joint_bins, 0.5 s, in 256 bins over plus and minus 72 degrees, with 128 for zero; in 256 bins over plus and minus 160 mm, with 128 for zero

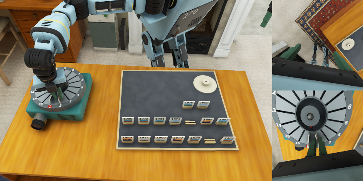R joints 103 116 -87 73 -84 85 -27, 143 -796 128, 0 -1 -100, 27 96 -1, 10. L joints 124 37 -75 114 108 -106 80, 407 145 284, 0 0 -100, 0 -100 0, 110. Torso joints 440. Base. Camera 736 -804 818, -50 34 -80, 56 83 0

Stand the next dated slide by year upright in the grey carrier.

127 127 144 131 124 142 127 30 128 128 128 128 128 128 128 255 128 128 128 128
